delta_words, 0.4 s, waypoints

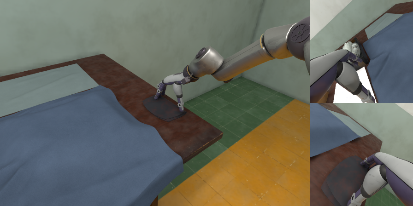R 73 478 711, -7 100 -3, -73 -3 68, 106, tips 17 -13 136, 28 115 137, 6 116 138, -18 116 134. L -382 319 185, 0 100 0, 69 0 -72, 106, tips 17 12 136, 28 -115 137, 6 -116 138, -18 -116 134. Camera 502, 1 56 83, 100 -3 0

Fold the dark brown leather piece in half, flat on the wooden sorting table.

R left 8 down 1 near 7 ccw 4t500500500i500499500
